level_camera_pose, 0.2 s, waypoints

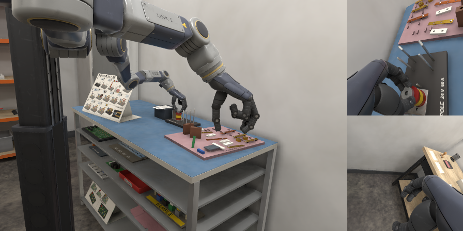R 151 171 576, 1 100 0, 100 -1 0, 49, tips 15 14 125, 24 79 126, 6 78 125, -10 40 66, -21 40 60. L 45 347 1480, 2 100 0, -97 2 26, 17, tips 19 -32 123, 24 -63 125, 6 -64 125, -10 -40 60, -21 -39 54. Base. Camera 428, 1 25 97, 100 -4 0
R538543394501600500600499500049t500500500i500500500m500500500r500500500l500500500 L511587620502600500403502526017t500500500i500500500m500500500r500500500l500500500 B500500500

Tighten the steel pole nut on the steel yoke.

R538543394500600500600499500049m500499500l499500500 L511587620501600500403501526002t496485495i498508498m500509497r500499498l500500499
